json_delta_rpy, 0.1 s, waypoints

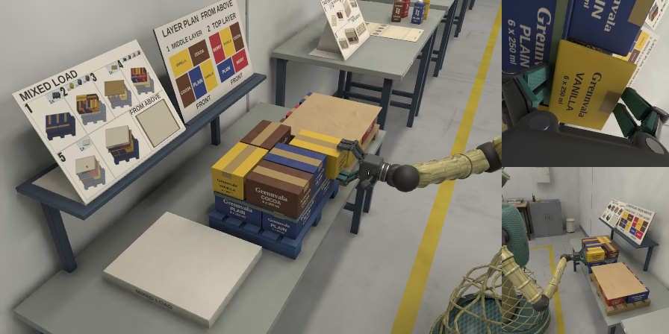R 707 165 198, 97 23 1, -2 0 100, 112. Base. Camera 65 1311 1040, 55 -61 -56, -74 -67 0

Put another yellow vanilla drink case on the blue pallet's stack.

{"arm": {"position": {"x": -43.5, "y": -9.6, "z": -1.7}, "rotation": {"roll": -1.1, "pitch": 5.6, "yaw": 0.0}}, "base": {"forward": 0.1, "left": 0.0, "turn_left": 0.0}}
